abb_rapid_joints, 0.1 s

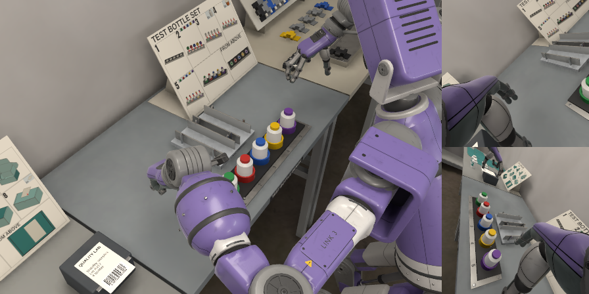R joints 99 82 -50 131 101 -69 0, 394 -218 192, 1 0 -100, 64 76 1, 96, tips 15 -13 123, 24 101 126, 7 107 126, -10 40 66. L joints 124 91 -86 121 -95 62 -164, 450 346 152, 0 0 -100, -96 27 0, 80, tips 15 1 124, 24 -94 126, 6 -94 125, -10 -40 66. Torso joints 399. Base. Camera -17 792 922, 42 -58 -70, -81 -58 -1
T_ROB_R: MoveAbsJ [99.3,82.3,-50.3,131.5,101.2,-69.5,0.0], vmax, fine, tool0;
T_ROB_R: g_MoveTo 96.0;
T_ROB_R: Set_thumb [15.4,-12.6,122.7];
T_ROB_R: Set_index [23.5,101.3,125.7];
T_ROB_R: Set_middle [6.5,106.6,125.5];
T_ROB_R: Set_ring [-10.0,40.2,66.3];
T_ROB_L: MoveAbsJ [124.4,91.4,-86.5,121.2,-95.3,62.3,-163.6], vmax, fine, tool0;
T_ROB_L: g_MoveTo 79.5;
T_ROB_L: Set_thumb [15.2,0.6,124.2];
T_ROB_L: Set_index [24.0,-93.7,125.7];
T_ROB_L: Set_middle [6.1,-94.2,125.4];
T_ROB_L: Set_ring [-9.9,-39.8,65.7];
Set_torso [398.9];
Set_base [0.0,0.0,0.0];

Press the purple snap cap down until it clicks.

T_ROB_R: MoveAbsJ [99.6,83.3,-49.6,130.9,103.1,-70.4,-1.3], vmax, fine, tool0;
T_ROB_R: g_MoveTo 95.5;
T_ROB_R: Set_thumb [15.6,-12.4,122.3];
T_ROB_R: Set_index [23.8,105.5,124.0];
T_ROB_R: Set_middle [6.5,106.1,124.8];
T_ROB_L: MoveAbsJ [124.4,91.4,-86.5,121.2,-95.3,62.4,-163.6], vmax, fine, tool0;
T_ROB_L: g_MoveTo 79.1;
T_ROB_L: Set_thumb [15.2,0.5,124.3];
T_ROB_L: Set_index [23.9,-93.0,125.6];
T_ROB_L: Set_middle [6.1,-94.4,125.4];
T_ROB_L: Set_ring [-9.9,-39.8,65.8];
Set_base [-0.2,0.2,0.0];
